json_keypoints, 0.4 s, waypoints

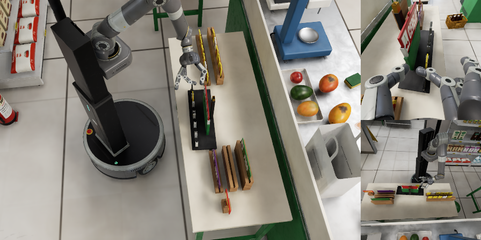R 342 -379 145, -35 -70 -62, -85 52 -10, 16, tips 0 -41 176, 30 103 172, 0 -2 169, -30 103 172. Base. Camera -464 -1206 1798, 31 37 -87, 75 -66 -1
{"arm": {"points": [384.5, -295.0, 220.1, 357.3, -388.1, 147.2, 327.0, -369.7, 143.6], "thumb": [0.0, -40.8, 175.6], "index": [30.3, 103.0, 172.0], "middle": [0.0, -1.9, 168.6], "ring": [-30.3, 103.0, 172.0]}, "base": [0.0, 0.0, 0.000]}

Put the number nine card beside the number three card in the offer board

{"arm": {"points": [512.7, -232.1, 233.0, 489.5, -330.3, 165.8, 458.5, -314.2, 162.0], "thumb": [0.0, -40.1, 175.0], "index": [30.3, 103.2, 172.0], "middle": [0.0, -2.1, 168.5], "ring": [-30.3, 103.2, 172.0]}, "base": [-0.1, 0.0, 0.000]}
